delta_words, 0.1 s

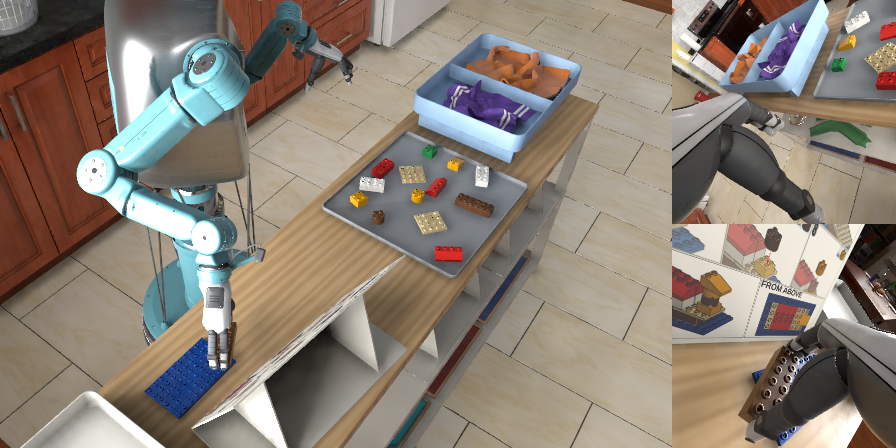R -194 1084 750, 0 100 0, -2 0 -100, 92, tips 16 -5 125, 21 103 125, 4 102 126. L 6 965 1508, 0 100 0, -94 0 -33, 96, tips 15 12 123, 21 -106 124, 4 -106 125. Base. Camera 1915, 2 71 71, 100 -3 0

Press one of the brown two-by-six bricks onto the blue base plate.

R left 22 down 3 near 29 cw 17 close 14t500513502i500492502m500495501 L right 0 B500500500
